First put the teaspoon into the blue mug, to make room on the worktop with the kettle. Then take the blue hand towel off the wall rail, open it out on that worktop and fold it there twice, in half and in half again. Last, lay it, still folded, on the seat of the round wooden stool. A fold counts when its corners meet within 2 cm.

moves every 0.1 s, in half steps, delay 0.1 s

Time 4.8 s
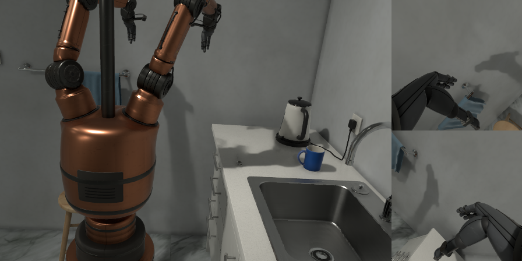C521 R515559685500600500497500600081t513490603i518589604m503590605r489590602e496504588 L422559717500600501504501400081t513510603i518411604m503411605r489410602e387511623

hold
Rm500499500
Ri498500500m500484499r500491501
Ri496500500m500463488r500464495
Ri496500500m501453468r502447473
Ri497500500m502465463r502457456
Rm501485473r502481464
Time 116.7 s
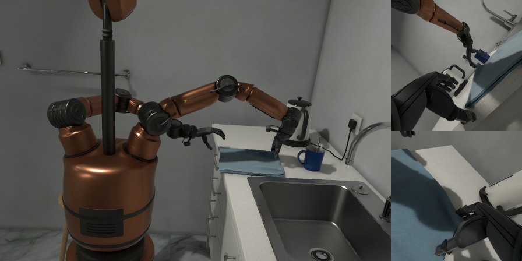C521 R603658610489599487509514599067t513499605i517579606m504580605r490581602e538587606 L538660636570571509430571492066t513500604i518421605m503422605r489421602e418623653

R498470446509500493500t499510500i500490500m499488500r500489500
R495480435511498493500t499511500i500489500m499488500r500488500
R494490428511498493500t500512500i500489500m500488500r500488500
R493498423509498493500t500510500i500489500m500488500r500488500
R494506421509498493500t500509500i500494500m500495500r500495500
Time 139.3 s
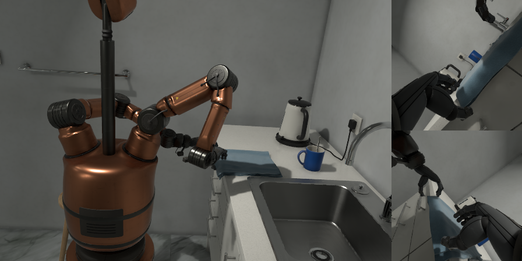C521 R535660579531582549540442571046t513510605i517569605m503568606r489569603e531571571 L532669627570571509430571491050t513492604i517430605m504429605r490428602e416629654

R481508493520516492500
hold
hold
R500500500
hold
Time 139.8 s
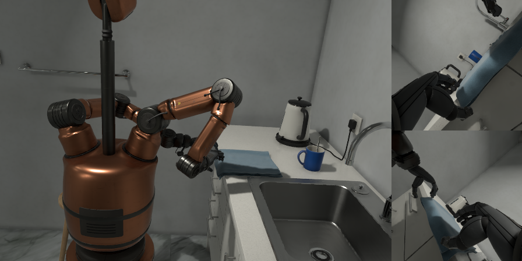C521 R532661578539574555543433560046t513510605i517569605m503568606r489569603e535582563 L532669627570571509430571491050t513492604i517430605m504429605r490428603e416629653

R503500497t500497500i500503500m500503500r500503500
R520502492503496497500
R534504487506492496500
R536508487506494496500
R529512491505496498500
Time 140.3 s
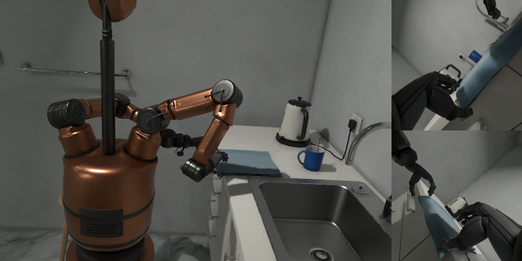C521 R538663576539571558539430560052t512507605i517572605m503571606r489572603e536584563 L532669627570571509430571491050t513492604i517430605m504429605r490428602e416629653

R518514496e501510490
R513514500e498506487
R509514499e498506487
R506516500e500508489
R506516500e501510492
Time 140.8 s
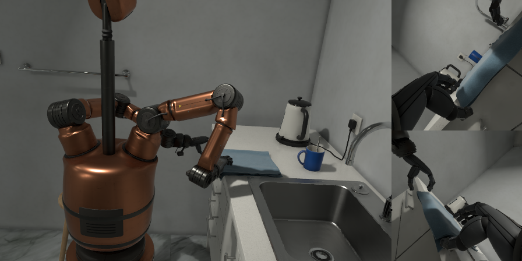C521 R542666576538570560538429559052t512507605i517572605m503571606r489572603e537586560 L532669627570571509430571491050t513492604i517430605m504429605r490428603e416629653

R506514500
hold
hold
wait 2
R500500500
R501502504
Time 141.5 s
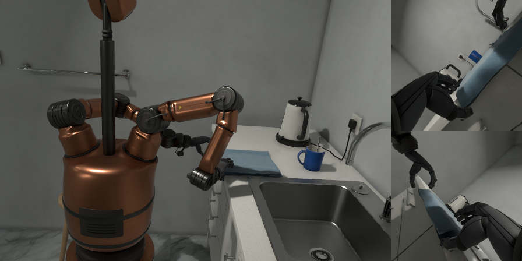C521 R543669576538571560538429559052t512507605i517572605m503571606r489572603e537588559 L532669627570571509430571491050t513492604i517430605m504429605r490428602e416629653

R502502511
R501502515
R499500515
R499498515
R499498515
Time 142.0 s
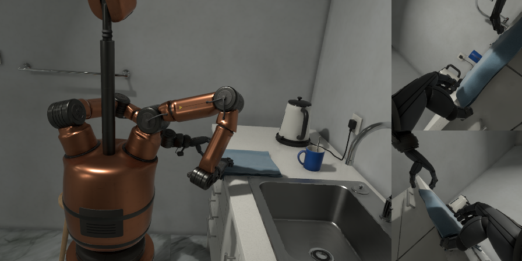C521 R543669579538571560538429559052t512507605i517572605m503571606r489572603e538588560 L532669627570571509430571491050t513492604i517430605m504429605r490428603e416629653

R498496516
R497494514
R497496508
hold
hold
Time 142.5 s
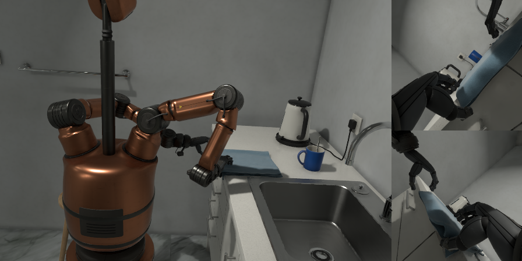C521 R543668582538571560538429559052t512507605i517572605m503571606r489572603e538587562 L532669627570571509430571491050t513492604i517430605m504429605r490428602e416629653

R496500499t500505500i500494500m500495500r500496500
R494500500
R492498497t500505500i500495500m500495500r500495500
R492498497t500504500i500495500m500494500r500495500
R492500497t500504500i500495500m500494500r500495500
R492500497t500504500i500495500m500494500r500494500
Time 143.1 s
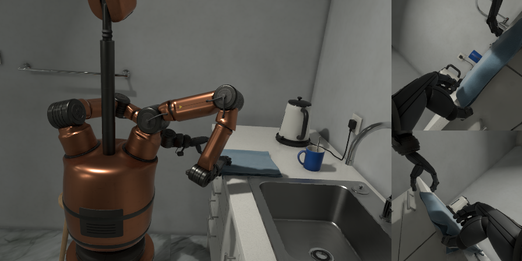C521 R541668582538571560538429559039t513513605i517564605m503564606r489566603e538587562 L532669627570571509430571491050t513492604i517430605m504429605r490428603e416629653

R492498497t500504500i500496500m500494500r500494499
R492498497t500504500i500496500m500494500r500494499
R492500497t500505500i500496500m500494500r500494500
R492500497t500505500i500496500m500494500
R492500497t500505500i500496501m500494500r500495500
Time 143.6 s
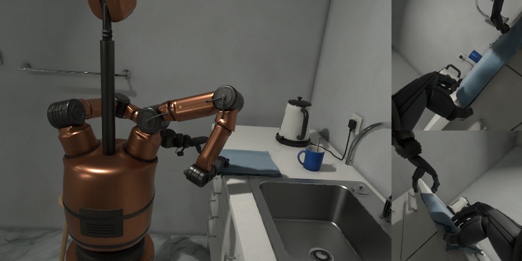C521 R539668581538571560538429559024t513519605i517558605m503554606r489557602e537588561 L532669627570571509430571491050t513492604i517430605m504429605r490428602e416629653

R492498497t500505500i500496501m500494500r500495500
Rt500505500i500495500m500494500r500495500
Rt500505499i500492499m500494499r500495500
Rt500506499i500493499m500494499r500495500
Rt500505500i500494500m500494500r500495500
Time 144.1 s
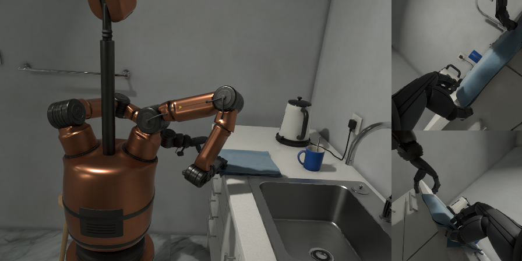C521 R538668581538571560538429559009t513526604i517549605m503546606r489549602e537588560 L532669627570571509430571491050t513492604i517430605m504429605r490428603e416629653

Ri500495500m500494500r500495500
Rt500505500i500494500m500494499r500494500
Rt500507500i500494499r500494500
Ri500494498r500494500
Rt501508498i500496499m501495498
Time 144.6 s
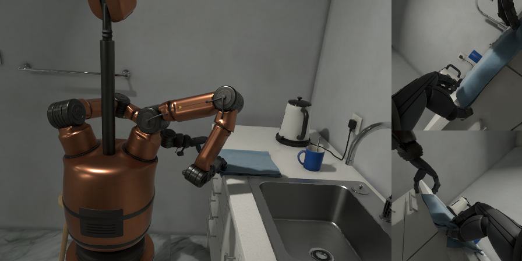C521 R538668581538571560538429559003t512527606i517544606m502542607r489542603e537588560 L532669627570571509430571491050t513492604i517430605m504429605r490428603e416629653

Rt501515495i500493497m501493497
Rt502520493i499490496m501492496
Rt502520493
Rm502492496
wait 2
R499490497
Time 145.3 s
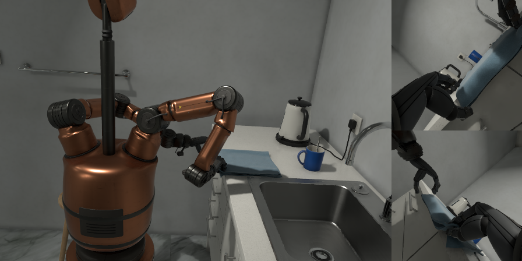C521 R538668581538571560538429559000t512528606i518542605m503541607r489540603e537588560 L532669627570571509430571491050t513492604i517430605m504429605r490428602e416629653

R500478494
R498474493
R498476493
R499486496
hold
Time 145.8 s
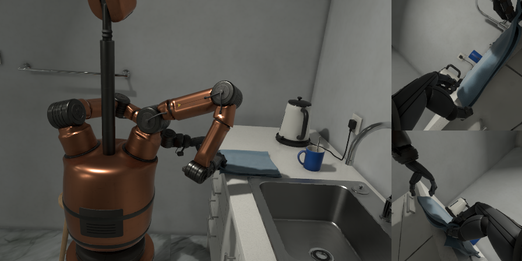C521 R538663579538571560538429559000t512528606i518542605m503542607r489538603e535583561 L532669627570571509430571491050t513492604i517430605m504429605r490428602e416629653

hold
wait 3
R502498501
R501496503t501514495i500496498m500497497r500504500
R501496503t501503498i500508501m500507499r500511500
R501496503t500494499i500514501m500515499r500516501
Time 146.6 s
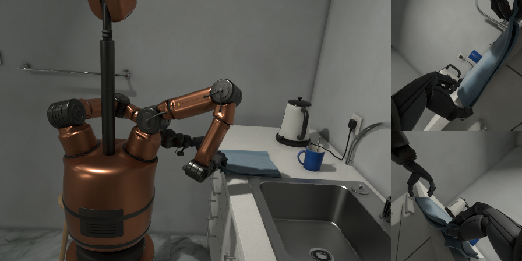C521 R538662580538571560538429559002t513529605i518544606m503544606r489542603e535582561 L532669627570571509430571491050t513492604i517430605m504429605r490428602e416629653

R503496503t500491500i499516501m501513499r500514500
R503496503t500491500i500511499m500510499r501509499
Rt500496500i500504499m500504500r500505499
R500498500
hold
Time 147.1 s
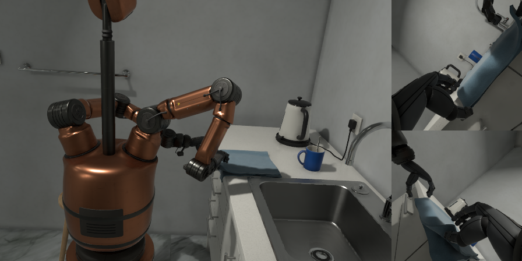C521 R539662580538571560538429559024t513521605i518558605m503558605r489557602e535581562 L532669627570571509430571491050t513492604i517430605m504429605r490428603e416629653

Rr500501500
hold
hold
hold
hold
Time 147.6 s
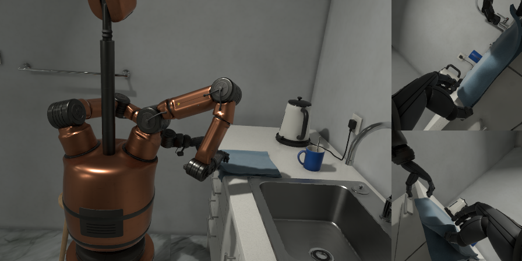C521 R539662580538571560538429559025t513521605i518558605m503558606r489558602e535581562 L532669627570571509430571491050t513492604i517430605m504429605r490428603e416629653

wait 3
R498500499t500504500i500496500m500496500r500496500
R497502497t500506500i500495500m500494500r500495500
R497504497i500495500m500494500r500495500
R497504497t500505500i500495500m500494500r500495500
R497502497t500505500i500495500m500494500r500495500
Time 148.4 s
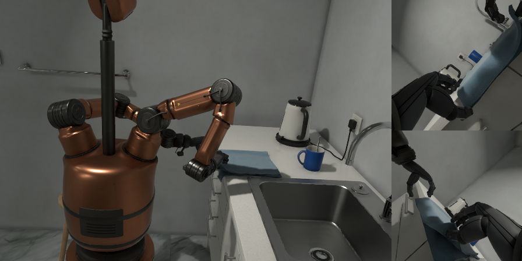C521 R538662580538571560538429559012t513527605i518552605m503551606r489552602e535582561 L532669627570571509430571491050t513492604i517430605m504429605r490428603e416629653

R499502497t500505500i500495500m500494500r500494500
R499502497t500505500i500494500m500494500r500494500
Rt500505500i500494500m500494500r500494500
Rt500505500i500494500m500494500r500494500
Rt500507500i500493499m500493499r500494500
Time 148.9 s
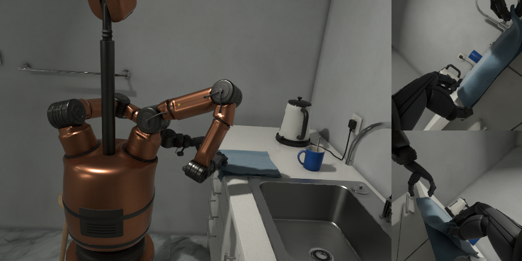C521 R538663579538571560538429559001t513531605i518546606m503544606r489544603e535582561 L532669627570571509430571491050t513492604i517430605m504429605r490428603e416629653

Rt500508499i500493498r500495500
Rt500510497
Rt501518495i499490497m501493497
Rt502523492i498488495m501492496
R500496500t502524492
R500486494i497488495
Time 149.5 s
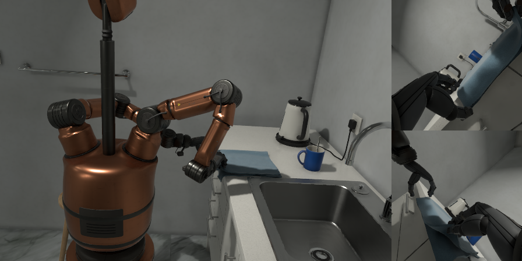C521 R538663579538571560538429559000t512532606i519543606m502541607r489539603e535582561 L532669627570571509430571491050t513492604i517430605m504429605r490428603e416629653

R498478489
R499478485
R499482485
R500488483
R500492483
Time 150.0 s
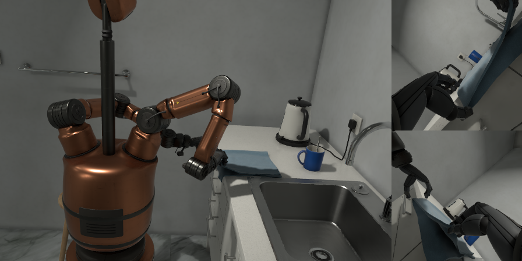C521 R538658576538571560538429559000t511533606i514544606m501541607r489539603e532578561 L532669627570571509430571491050t513492604i517430605m504429605r490428603e416629653

R500498481
R500502481
hold
hold
R500500500
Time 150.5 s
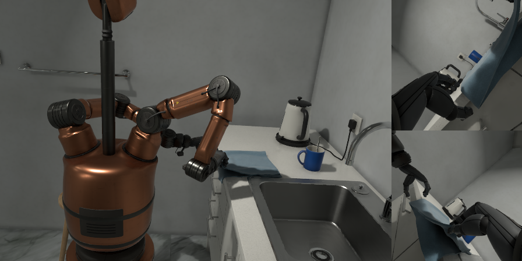C521 R538658572538571560538429559000t511533606i514544606m501541607r489539603e532579559 L532669627570571509430571491050t513492604i517430605m504429605r490428603e416629653

hold
hold
hold
hold
hold
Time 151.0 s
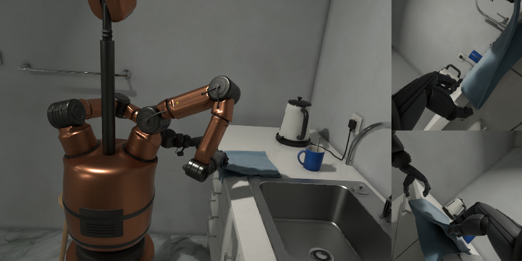C521 R538658572538571560538429559000t511533606i514544606m501541607r489539603e532579559 L532669627570571509430571491050t513492604i517430605m504429605r490428603e416629653

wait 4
R500500500 L502496482500500506500t500502500i500498500m500498500r500499500
R499502502 L507494467500500511500t500512500i500488500m500488500r500489500e527470488
R502504501 L509500467500500511500t500512500e525476488
R501504503 L508508477499500508500e521490488
R499504502 L507514487
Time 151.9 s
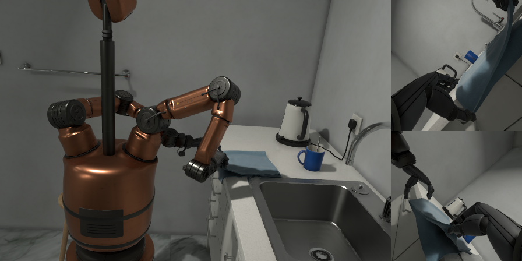C521 R538659572538571560538429559000t511533606i514544606m501541607r489539603e533580559 L533669621565575509425566491070t513502604i517419605m504419605r489419603e421624652

R499504502 L507516492499500502500
R502504501 L506518496
R502504501 L504516499
R499504502 L510510501
R501502503 L520504503
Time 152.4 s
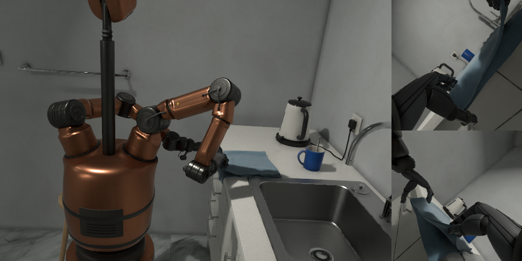C521 R538660573538571560538429559000t511533606i514544606m501541607r489539603e533581559 L535674620564576509424565491074t513504604i517417605m504417605r490417602e423627650

R506502502 L527502503
R508500501 L528502505r500499500
R508500503 L528502505i500501501m500501501
R508500503 L524502504
R510500501 L516502503
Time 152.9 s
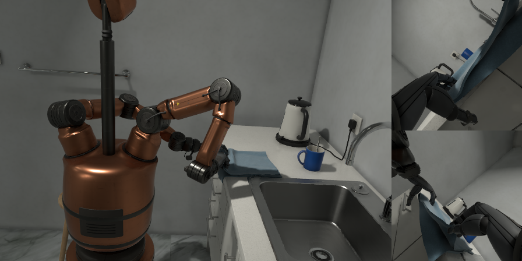C521 R540660573538571560538429559000t511533606i514544606m501541607r489539603e534581560 L542674621564576509424565491075t513504604i517416605m504416605r490416602e428627647

R510498501 L506502500
Li501502500
Lr500501500
Lm499502500
hold
L498500499i500503501m499502500
L496492501m500502500
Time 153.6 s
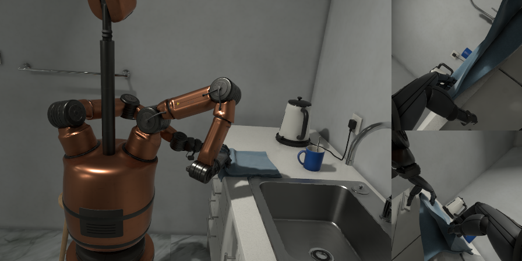C521 R541660574538571560538429559000t511533606i514544606m501541607r489539603e534580560 L543674621564576509424565490075t513504604i518417605m503417605r490417602e429627646

R500500500 L489482500t500493500i500508500m500507500r500505500
L482480504501500498500t500488500i500511500m500512500r500511500
L475482506501500496500t500492500i500506500m500507500r500507500
L470488508500500494500t500490500i500503500r500506500e467510522
L465492509501500492500t501476497i500512499m500507499r500506500e462520523
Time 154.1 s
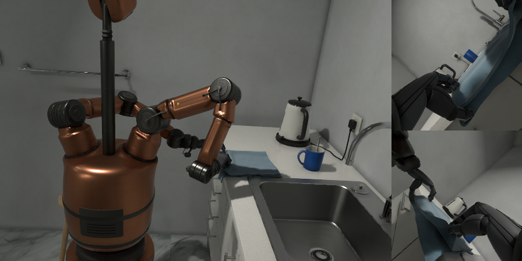C521 R541660574538571560538429559000t511533606i514544606m501541607r489539603e534581560 L539670622566575509426566491055t513494604i518427606m503427605r490426602e426624648

L463496510501500492500t503464491i499520497m500512498r500506500e460520522
L464496511501500492500t500506500i500499500m500501500r500501500e461516520
L477500505e475512512
hold
R500500500
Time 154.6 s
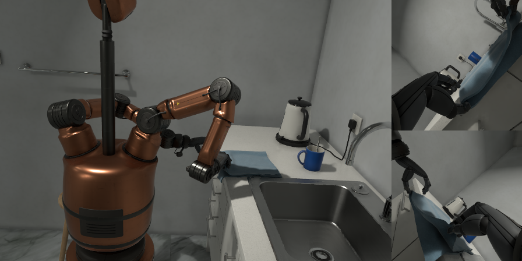C521 R541660574538571560538429559000t511533606i514544606m501541607r489539603e534581560 L531669624570571509430571491044t513487604i517431606m503430605r490430602e417629653

Lt500503500
hold
hold
L499500502
hold
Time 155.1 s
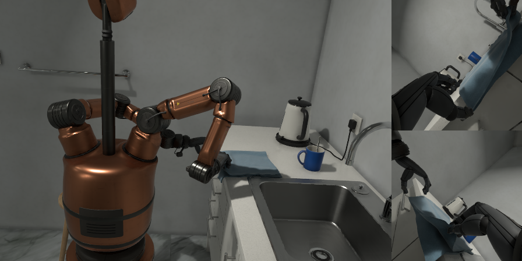C521 R541660574538571560538429559000t511533606i514544606m501541607r489539603e534581560 L531669624570571509430571491050t513492604i518429606m503429605r490429602e416629653

hold
hold
hold
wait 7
R491506495
R485512488
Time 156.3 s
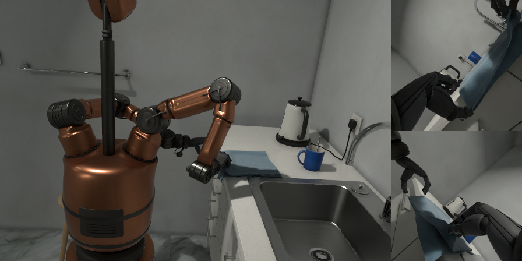C521 R541660574538571560538429559000t511533606i514544606m501541607r489539603e534581560 L531669624570571509430571491050t513492604i518429606m503429605r490429602e416629653

R484514486
R485514488
R486516491
R488518492
R492518493
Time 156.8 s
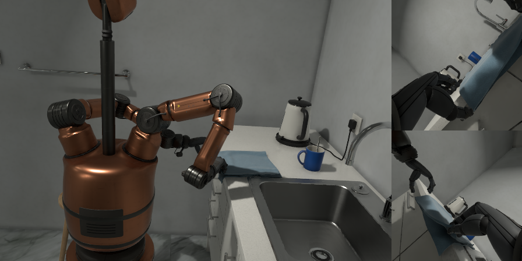C521 R537665570538571560538429559000t511533606i514544606m501541607r489539603e535587556 L531669624570571509430571491050t513492604i518429606m503429605r490429602e416629653

R494518494
R493520495
R493520495t504522493
R497512497t503514496i502492497m502499497r500505500
Rt502498499i503505500m501510499r499513501
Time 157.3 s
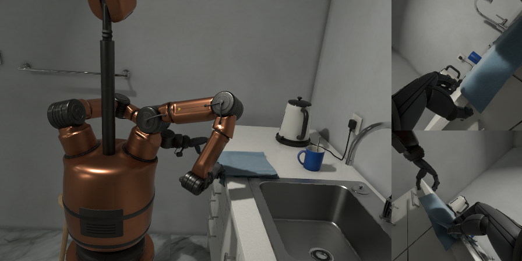C521 R535670569538571560538429559000t511533606i514544606m501541607r489539603e536592553 L531669624570571509430571491050t513492604i518429606m503429605r490429602e416629653

Rt502488499i502511500m501516499r499523501
Rt501484498i502516500m501514499r501516500
Rt501486498i501514499m501511499r502510498
Rt500493499i501507499r501505499
Rt500498500r500503500
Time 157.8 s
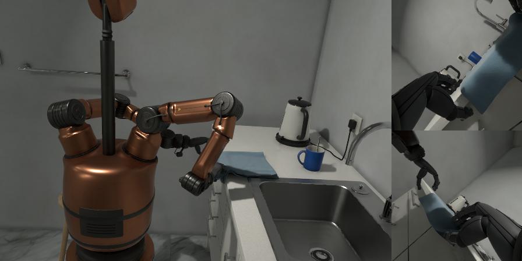C521 R535670569538571560538429559028t513519604i518560605m503559605r490559602e536592553 L531669624570571509430571491050t513492604i518429606m503429605r490429602e416629653

Rr500501500
hold
R499500497
R495500490
R490498481t500494500i500506500m500506500r500506500
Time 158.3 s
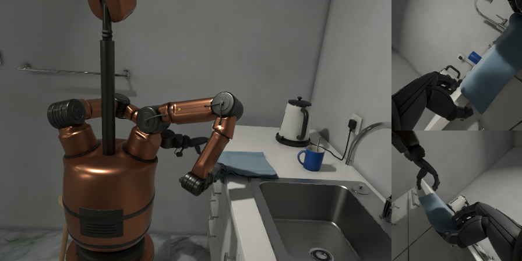C521 R535670569538571560538429559030t513518604i518561605m503561605r490561602e536592553 L531669624570571509430571491050t513492604i518429606m503429605r490429602e416629653

R487494476t500485500i500515500m500515500r500514501
R489490477r500514500
R491484478
R492480480
R496486488
